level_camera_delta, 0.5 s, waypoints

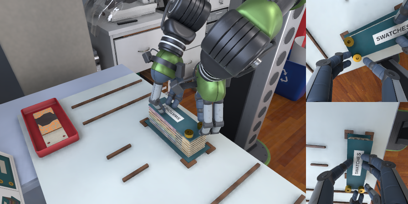R 26 347 450, 0 100 0, 69 0 72, 20, tips 0 -19 146, 12 18 147, -12 18 146. L 112 350 380, 1 100 -1, -11 1 99, 27, tips 0 23 145, 12 -22 147, -12 -21 146. Base. Camera 446, -2 60 80, 100 3 0

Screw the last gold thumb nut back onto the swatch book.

R500500500500500500501t500500500i500500500m500500500 L497498503500436500501t500500500i500500500m500500500 B500500500
